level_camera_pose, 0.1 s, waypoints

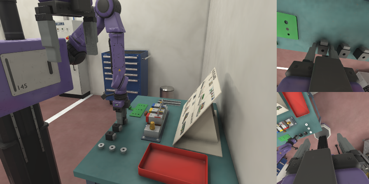R -138 43 369, 0 100 0, -47 0 -88, 94. L -95 445 776, 0 100 0, -30 0 -95, 44. Base. Camera 468, -1 35 94, 100 2 0
R465511342500600500453500412094 L476611444500600500470500405044 B500500500

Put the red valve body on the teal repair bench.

L476610444500600500470500405048
